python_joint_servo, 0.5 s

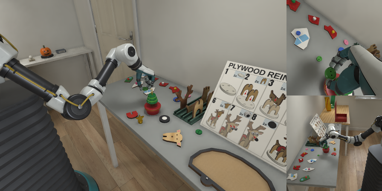R joints 24 28 98 13 -90 27, 520 -421 897, -7 3 -100, 88 -46 -8, 28, tips 15 24 124, 24 68 126, 6 67 126, -10 40 64, -21 39 57. Torso joints 336. Base. Camera -139 -858 1297, 72 49 -50, 53 -85 -8
arm.servo_j([0.423, 0.482, 1.703, 0.220, -1.570, 0.476])
arm.gripper.move(0.028)
arm.move_thumb(0.015, 0.024, 0.124)
arm.move_index(0.024, 0.068, 0.126)
arm.move_middle(0.006, 0.067, 0.126)
arm.move_ring(-0.010, 0.040, 0.064)
arm.move_little(-0.021, 0.039, 0.057)
torso.move(0.336)
base.move(0.000, 0.000, 0.000)

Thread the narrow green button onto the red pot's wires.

arm.servo_j([0.417, 0.745, 1.769, 0.669, -1.556, 0.224])
arm.gripper.move(0.014)
arm.move_thumb(0.016, 0.028, 0.124)
arm.move_index(0.024, 0.067, 0.125)
arm.move_middle(0.006, 0.065, 0.125)
